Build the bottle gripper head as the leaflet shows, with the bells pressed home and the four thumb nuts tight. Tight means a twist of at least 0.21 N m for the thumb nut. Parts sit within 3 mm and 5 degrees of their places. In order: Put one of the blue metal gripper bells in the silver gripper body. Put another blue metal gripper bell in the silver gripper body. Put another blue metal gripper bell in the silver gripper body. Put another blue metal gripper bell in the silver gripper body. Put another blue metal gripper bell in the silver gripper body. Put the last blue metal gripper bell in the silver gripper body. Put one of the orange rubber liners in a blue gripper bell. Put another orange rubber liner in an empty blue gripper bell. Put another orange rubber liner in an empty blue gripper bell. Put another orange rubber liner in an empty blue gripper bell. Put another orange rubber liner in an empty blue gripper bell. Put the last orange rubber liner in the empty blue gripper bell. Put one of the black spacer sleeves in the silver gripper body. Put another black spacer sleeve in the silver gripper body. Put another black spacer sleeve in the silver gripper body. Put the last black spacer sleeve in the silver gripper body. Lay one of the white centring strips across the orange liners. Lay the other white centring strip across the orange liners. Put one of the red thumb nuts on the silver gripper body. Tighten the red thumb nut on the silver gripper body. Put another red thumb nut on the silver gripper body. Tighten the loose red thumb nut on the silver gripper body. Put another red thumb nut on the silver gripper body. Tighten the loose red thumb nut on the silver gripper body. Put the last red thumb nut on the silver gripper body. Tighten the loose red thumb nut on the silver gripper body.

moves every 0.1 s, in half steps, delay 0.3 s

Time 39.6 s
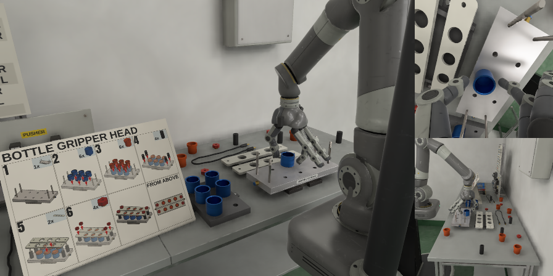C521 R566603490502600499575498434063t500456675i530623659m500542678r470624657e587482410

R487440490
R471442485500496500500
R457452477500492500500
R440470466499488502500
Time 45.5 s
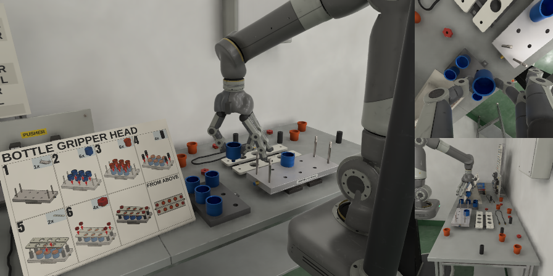C521 R520579464499600501593501464038t500468675i530602674m500530678r470595676e588481397

R561500532500534500500
R561502532498534499500
R560504534500532497500
R557506534501532498500
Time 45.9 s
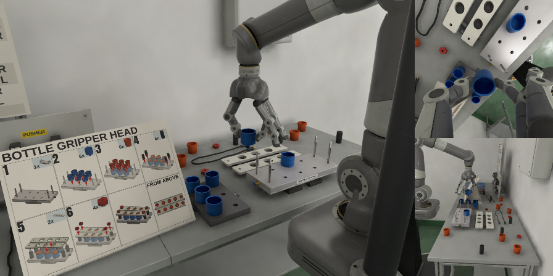C521 R533575471499600500584501447038t500468675i530602674m500530678r470595676e590482394

R551514529501528498500
R544528524500522500500
R532544517500514500500
R523558510
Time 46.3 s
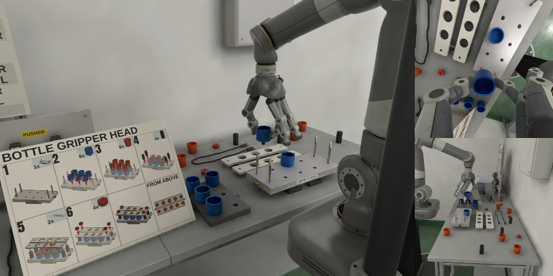C521 R546576478500600500569500427038t500468675i530602674m500530678r470595676e590481394

R512562507501502498500
R502560504
R499552502
R499540502
